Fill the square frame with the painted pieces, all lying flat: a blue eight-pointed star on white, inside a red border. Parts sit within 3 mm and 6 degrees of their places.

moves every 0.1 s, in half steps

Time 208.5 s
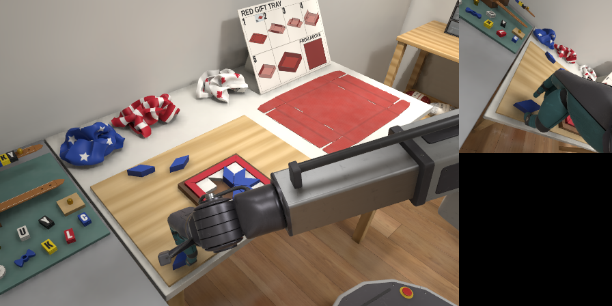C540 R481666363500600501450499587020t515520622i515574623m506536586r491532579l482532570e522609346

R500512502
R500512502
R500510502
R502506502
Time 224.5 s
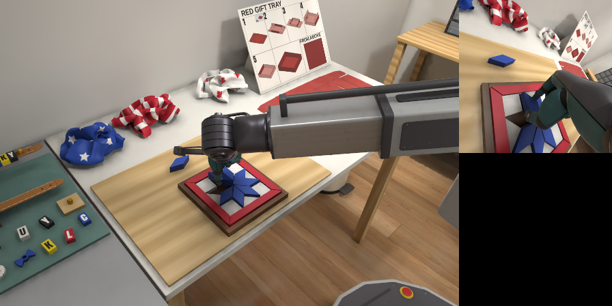C540 R498663418507600498508502600007t515527622i515565623m507533572r492529566l483531558e522606389

R498504504
R500506502
R502506502
R502504502503500506500
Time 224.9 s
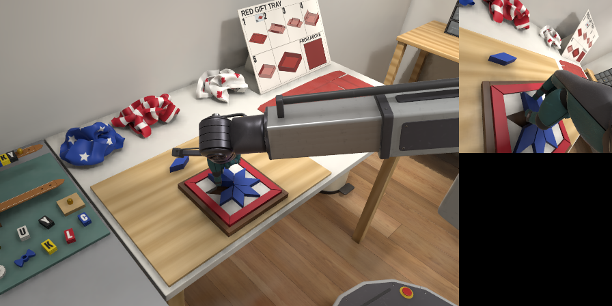C540 R499664418508600498508502600007t515527622i515565623m507533572r492529566l483531558e520607390

R502502504505500512500
R502502504505500512500
R500504504503500508500
R498504502502500504500
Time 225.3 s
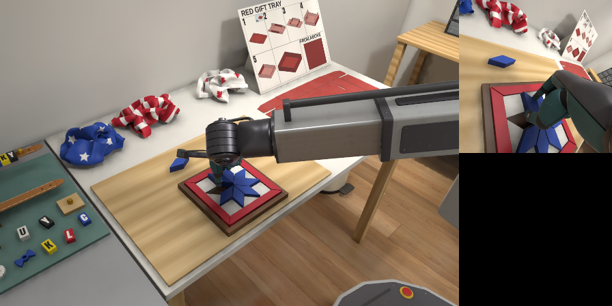C540 R498665419501600501508499600007t515527622i515565623m507533572r492529566l483531558e524608389

R498504502t500506498i501496499
R500504502t500502500i500499500r500500499
Rt500499500i499500500r499500500
Ri499500500r499500500
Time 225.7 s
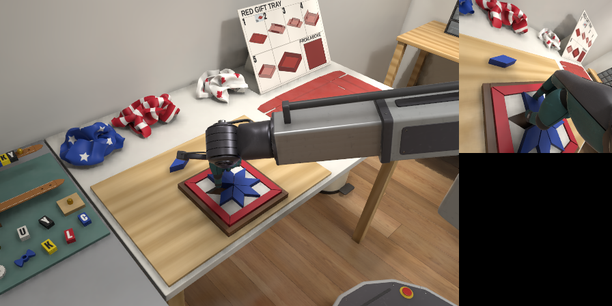C540 R498665419501600501508499600009t515526622i515567623m507532572r492529566l483531558e524609388

Rt501499500i500501500r500500499
Rt501499500r500500499
Rt501497500i500503500
Rt500494500i500507500m500501503r500500503l500500502
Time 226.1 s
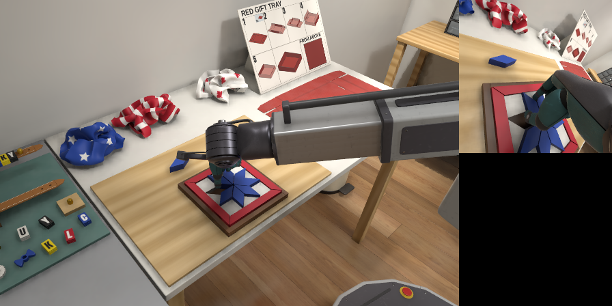C540 R498665419501600501508499600012t516524622i515568623m507532572r492529567l483531558e524609388

Rr500501507l500499505
Rt499498500m500502510l500501508
Rt500501500r499502506l500501505
Rm499502506r499502504l499502506
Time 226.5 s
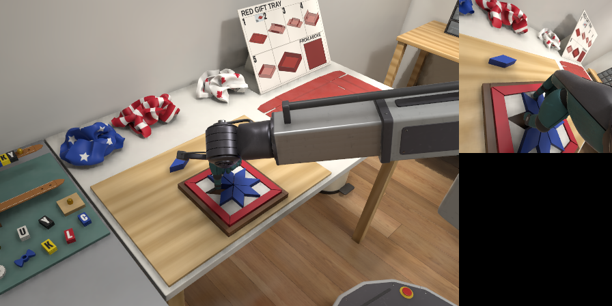C540 R498665419501600501508499600019t515521622i515574623m507534582r492530574l483531565e524609388

Rt500501500m499501503r500501503l499501505
Rm500501503r500501503l500500504
Rm500501503l500501502
Rm500501503l500501502
Rm500501502
hold
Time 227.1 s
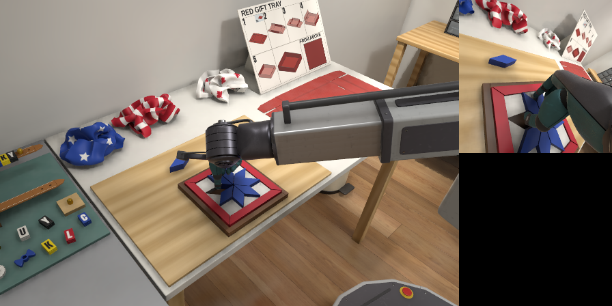C540 R498665419501600501508499600019t515521622i515574623m506536586r491532578l482532570e524609388

hold
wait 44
R500486504
R500474504
R502478502
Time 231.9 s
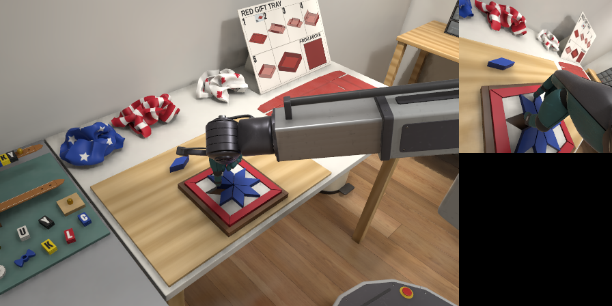C540 R498662419501600501508499600019t515521622i515574623m506536586r491532578l482532570e524606388

R500492502
hold
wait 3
Rt500498500i500502500
Rt500491501i500511499
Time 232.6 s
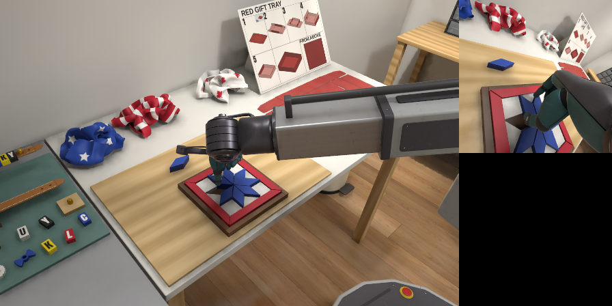C540 R498662419501600501508499600020t515520622i515575623m506536586r491532578l482532570e524606388

Rt500480502i500521498
Rt500476501i500525496
Rt500477499i501520496
hold
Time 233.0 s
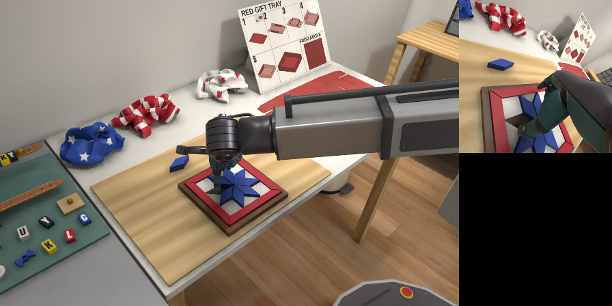C540 R498662419501600501508499600059t515495623i515601619m507536586r491532578l482532570e524606388

hold
hold
R487494511500492500500i500499500
R470486523498482500500t500504499i499496501
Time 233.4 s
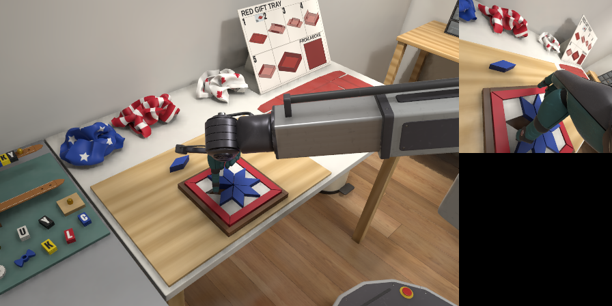C540 R496661420501600501504499600065t515490622i516603619m507536586r491532578l482532570e523605389

R444482542498466500500t500508500i499493502
R420484561498452500500t500510500i499491503
R403502571498442500500t500510500i500490502
R401520573498440502500t500510496i500490496
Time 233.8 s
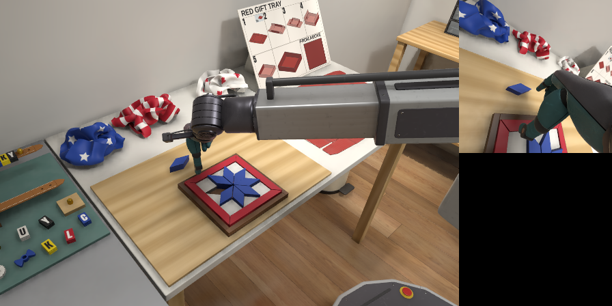C540 R479660432502600500469501595048t515501622i515592621m507536586r491532578l482532570e516603401

R429522554498456502500t500511489i500491492
R465512530500478502500t500510487i500491487
R487504511500492504500t500509488i501491487
Rt501509492i502490491
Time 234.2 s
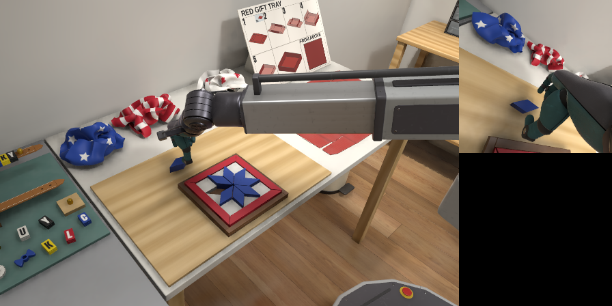C540 R471663437501600500455501589029t516514608i516580608m507536586r491532578l482532570e511606409

Rt501506496i501496495
R502500502500500500500t501505498i501497499
Ri500499500
Rt500502500i500496500m500499499r500499498l501500499
Rt500501500i500499500m500500501r500500499l501500500
R500498502i500499500
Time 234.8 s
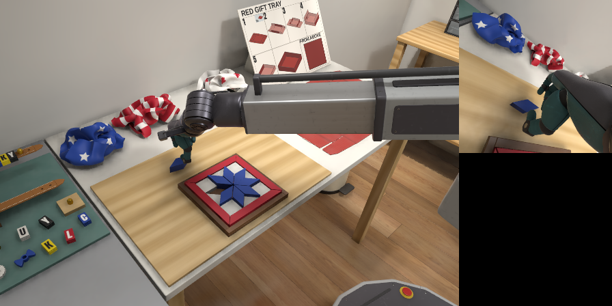C540 R471663437501600500455501589020t517521606i517574605m507536586r491531578l482532570e511606409

Rt500504499i500497499m500500499r500499498l501500499
Rt500501499i500499500m499500500r500499500l500500501
R500502502t500502499i500497499m500500499r500500499l500500501
R500506502t500499500i500499500m500500501r500500501
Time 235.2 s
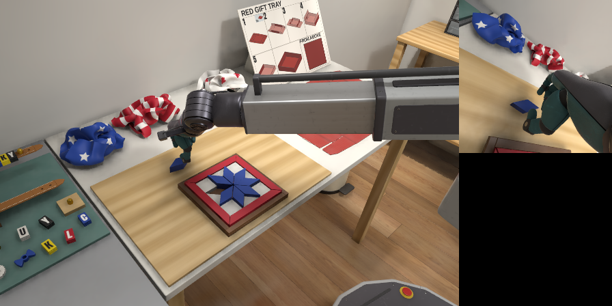C540 R471663437501600500455501589016t517523605i517572605m506536586r491531578l482532570e511606409

R502510504i500501500
R502516504t500499500
R502518502i500501500
R500520502
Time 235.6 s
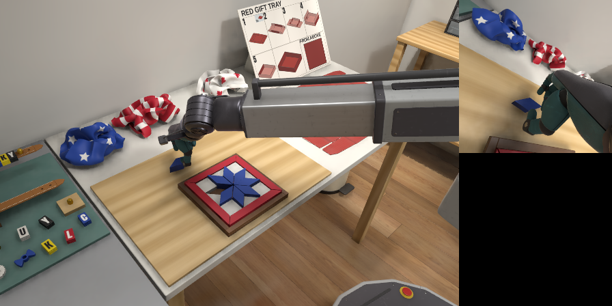C540 R472666438501600500455501589018t517522605i517573605m506536587r491531579l482532570e511609409

R500520502
R500518502
R500514502
R500510502
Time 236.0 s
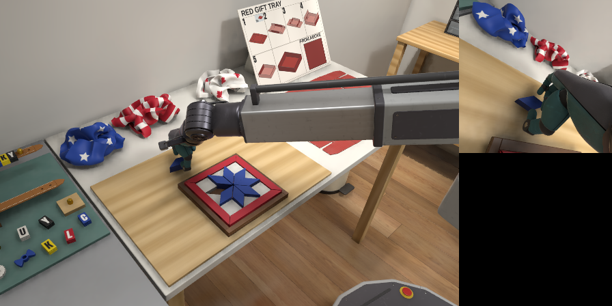C540 R471670438501600500455501589018t517522605i517573605m506536587r491531579l482532570e511612409

R502506502
hold
Rt500501499i500499500
R500500502t501505499i501495500
hold
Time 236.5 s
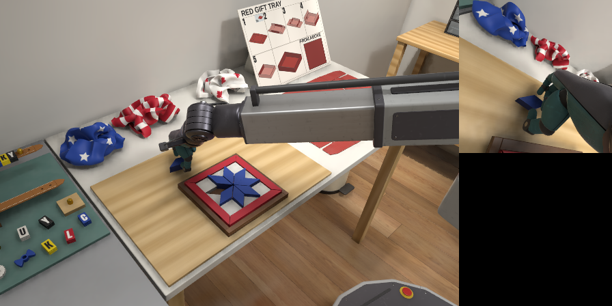C540 R472670438501600500455501589016t517523604i517572605m506536587r491531579l482532570e511613409

Ri500495500
Rt500502500i500496500
Rt500502500i500496500
Rt500502500i501495499
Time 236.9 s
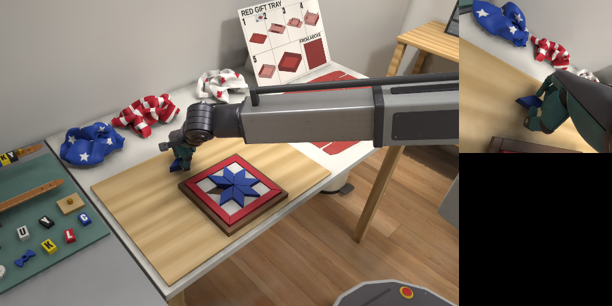C540 R471670438501600500455501589009t517528604i518566605m506536587r491531579l482532570e511613409

Rt500503500i501495499
Rt500500499i500499500r500500499
Rt500502499i500498499m500499497r500499496l501500498
Rm500498496l501499496
Rt500504499i500497499m500498496r500499496l502499496
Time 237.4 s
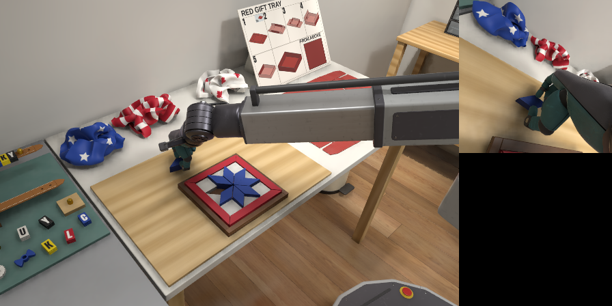C540 R471670437501600500455501589006t518529604i518565605m507535584r492530576l482531568e511613409

Rt500503499i501496499m500498496r500499496l501499496
Rm500498496r500499496l501500496
Rm500499496r500499496l501500497
R500500502m500499497r500499496l501500497
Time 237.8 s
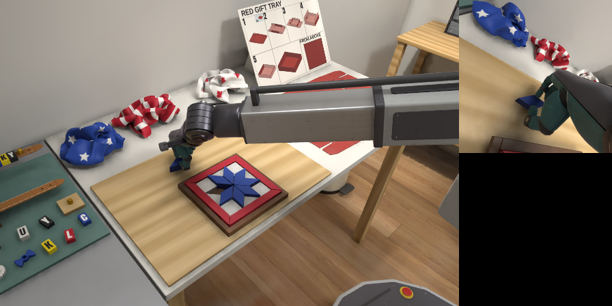C540 R472670437501600500455501589005t518529604i518565605m507533580r492529572l483531563e511613409

R500490502
R500478502m500500497r500500497
R500466502
R502462500500502500500
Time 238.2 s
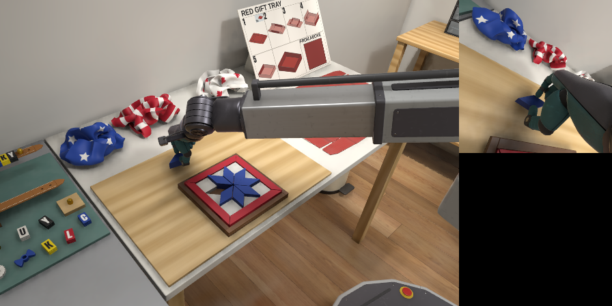C540 R471665437501600500455501589005t518529604i518565605m507533576r492529569l483531561e511610409

R515466488500510500500
R531474473498518500500r500500498
R557472446498532502500
R582472419498546502500
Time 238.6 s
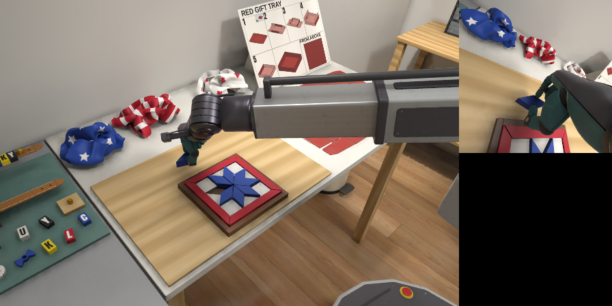C540 R480659429499600499471501596005t518529604i518565605m507533576r492529569l483531561e515604402

R600488403498558500500
R600508403496558500500
R571516430498542500500
R538512464498522498500
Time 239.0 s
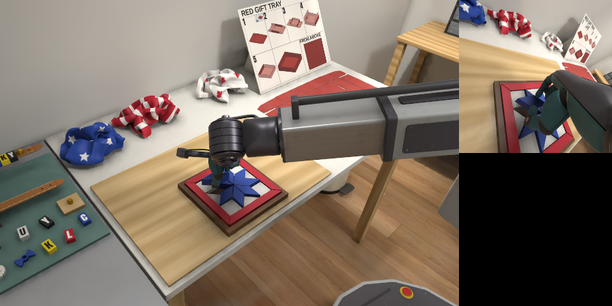C540 R497660412497600499505502600005t518529604i518565605m507533576r492529569l483531561e525603384

R513506489498510498500
hold
hold
hold
hold
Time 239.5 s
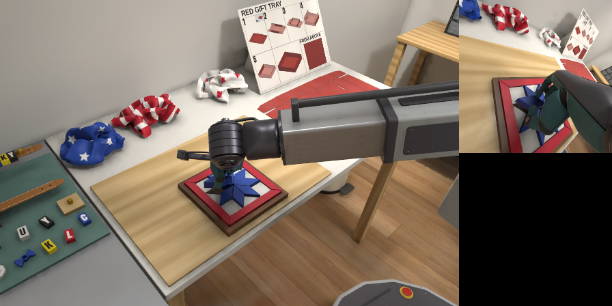C540 R498660411498600498508502600005t518529604i518565605m507533576r492529569l483531561e526604383

hold
hold
R500506500501498506500
R500510500503496512500
R502510500503496510500
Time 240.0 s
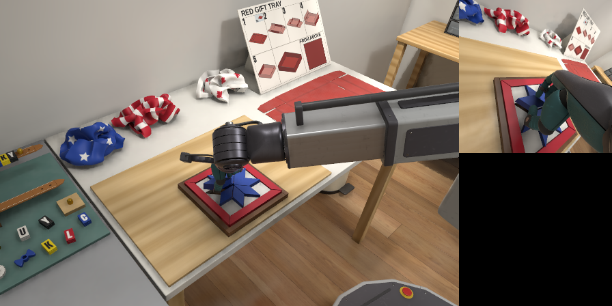C540 R498662410493600499506501600005t518529604i518565605m507533576r492529569l483531561e528605382

R502510502502498504500
R502510504502500500500
R502508504
Rt500501499i501495497
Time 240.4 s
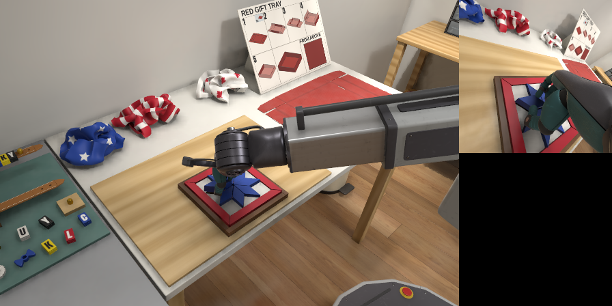C540 R498664410492600500506500600005t518529604i518565605m507533576r492529569l483531561e529607382

hold
R500500502
hold
hold
hold
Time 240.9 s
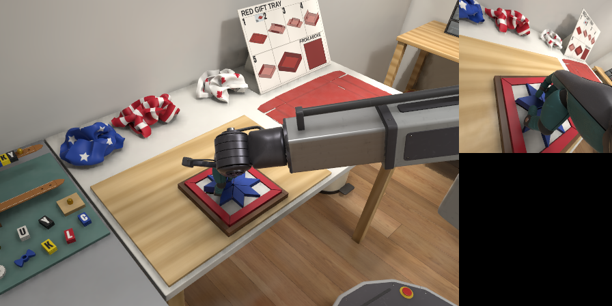C540 R498664410492600500506500600005t518529605i519565605m507533576r492529569l483531561e529607382

R504500504500502496500
R507500505499504492500
R504502504501502488500
R500504502503500486500
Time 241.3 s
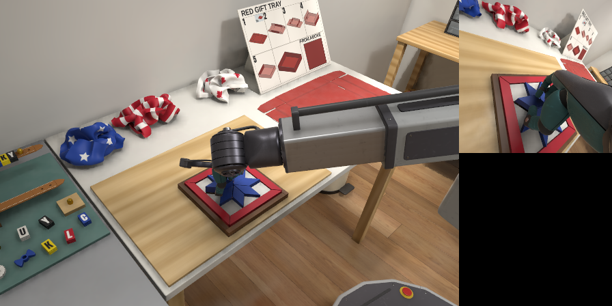C540 R499664411497600501507500600005t518529605i519565605m507533576r492529569l483531561e527608382

R498506502
R498506502
R500506502
R502506502500500502500
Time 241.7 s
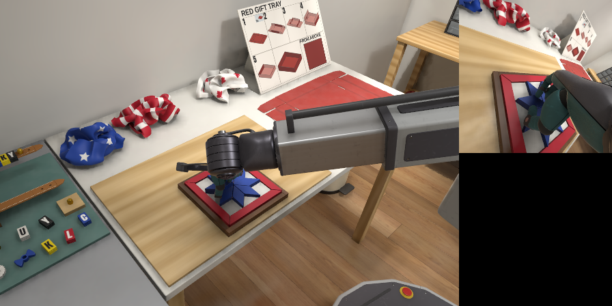C540 R499666411501600502507498600005t518529605i519565605m507533576r492529569l483531561e524609381

hold
R502504502498500504500
R500506502499500506500
R500506502499500506500
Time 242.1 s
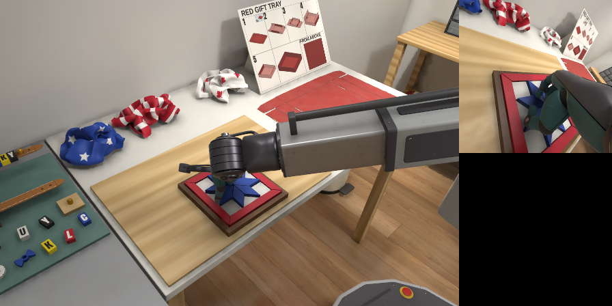C540 R499667411498600501507499600005t518529605i519565605m507533576r492529569l483531561e526610381

R500504504497500506500
R500502504497500506500i500497499
Rt500501500i500499500r500500499
R500500502498500502500t500499500i500501500r500500501
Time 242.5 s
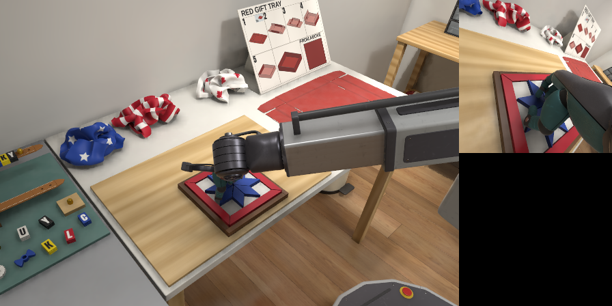C540 R499668411495600500507501600005t518529605i519565605m507533576r492529569l483531561e527610382

Rr499500500
Rt500498500i500501500r500500499
Rt499496500i499504501m500501504r500501503l500500502
Rt499495500i499507500m500502507r500502504l499501506
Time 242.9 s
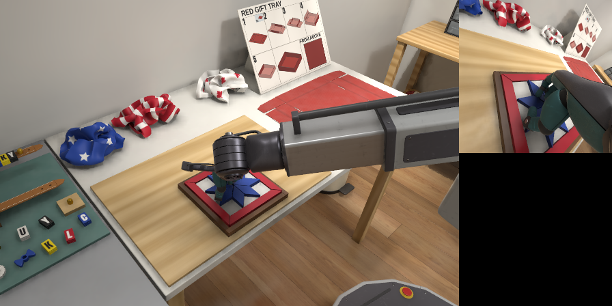C540 R499668411494600499507501600008t518527605i518566605m507533577r492529570l483531561e528610382

Ri499506500m500503508r499502505l499501505
Ri499505500m500502507r499501503l499501505
Ri499502500m500502504r499501503
hold
Rm500501501r500500502l500501502
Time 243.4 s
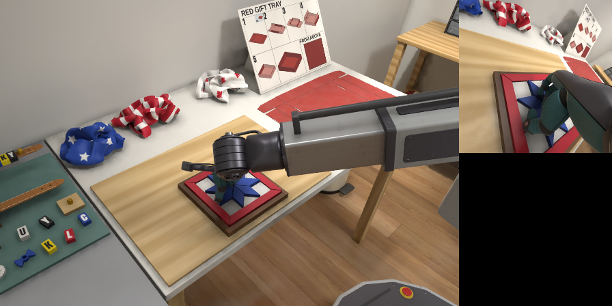C540 R499668411494600499507501600017t517523605i517573605m507536586r491531577l481532568e528610382

Rl500501502
Rr500500501
Ri500499500r500500501
Rl501500501
R500492502
R500482502
R500472502l500500501
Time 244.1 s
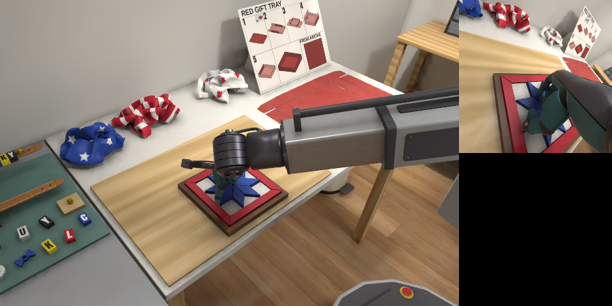C540 R499666411494600499507501600016t517523605i517572605m507536586r491531578l482532570e528609382

R502470502t500499500i500502500
R510472497t499496501i499505500
R521472490t499495502i499506500
R538462480500500498500
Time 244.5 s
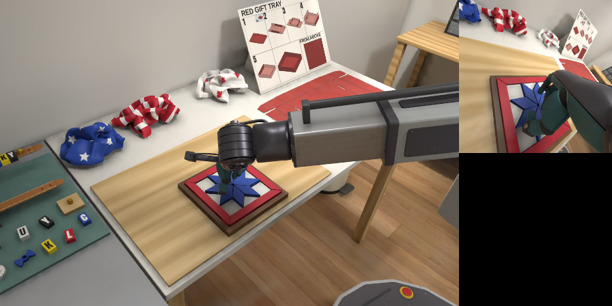C540 R501660409494600499507501600021t517520605i516576605m507536586r491531578l482532570e530603381

R553450470500500496500
R563448463499500494500
R568454461499500494500
R570464458499500494500
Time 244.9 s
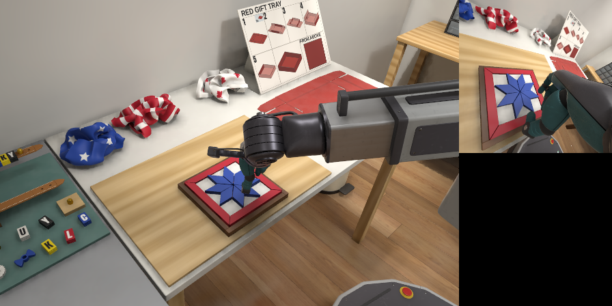C540 R515648401498600499507501600025t516518607i516578605m507536586r491531578l482532570e541595375

R566474461499500494500
R545486473
R523494488
R508498497
